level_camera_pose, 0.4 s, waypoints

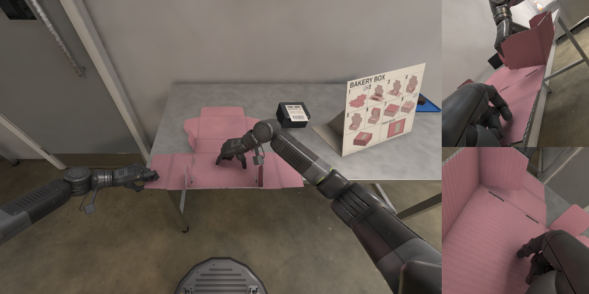R 38 583 405, -1 100 1, -99 -1 17, 66, tips 15 -10 123, 15 100 125, 6 44 74, -10 41 66, -22 39 60. L -263 608 333, 44 88 19, -81 48 -33, 26, tips 16 -18 107, 16 -75 108, 6 -44 74, -10 -40 67, -22 -39 59. Base. Head 0 48. Camera 1398, 0 76 65, 100 0 0
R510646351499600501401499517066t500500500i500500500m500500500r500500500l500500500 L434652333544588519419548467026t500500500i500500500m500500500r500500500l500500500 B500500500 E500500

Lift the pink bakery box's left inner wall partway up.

R510649351501600500401501517051t500506501i501488503 L443641333544588516417547469026r500500499 E499499
